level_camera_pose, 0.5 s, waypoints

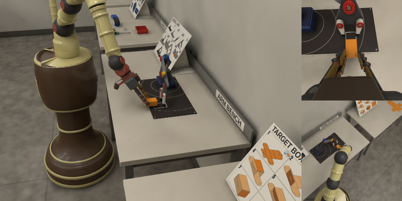R -28 852 1364, 51 85 9, 20 -1 -98, 39. Base. Camera 901, 0 53 85, 100 0 0
R493713591551585509520499402039 B500500500

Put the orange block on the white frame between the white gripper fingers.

R499715592551585509520499402030
